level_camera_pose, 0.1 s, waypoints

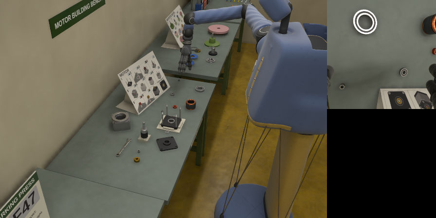R 159 1167 2224, -4 95 -32, -40 -30 -86, 152, tips 0 -92 177, 15 90 178, -15 90 178. Base. Camera 1319, 0 56 83, 100 0 0
R540792806496595468460470414152t500500500i500500500m500500500 B500500500

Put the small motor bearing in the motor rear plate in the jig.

R535792799499597475462476411152
